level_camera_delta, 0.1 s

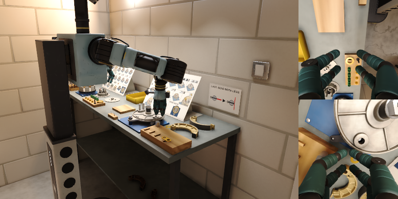R 61 436 1193, 0 100 -1, 33 1 94, 2, tips 19 -9 132, 19 9 131, -19 10 131, -19 -12 132. L -300 327 1525, -1 100 0, -81 0 -59, 32, tips 19 24 131, 19 -24 131, -19 -24 131, -19 23 131. Base. Camera 527, 0 29 96, 100 0 0

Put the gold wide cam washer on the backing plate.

R507500502501506510501t500500500i500500500m500500500r500502500 L500500500t500501500i500500500m500499500r500501500 B500500500
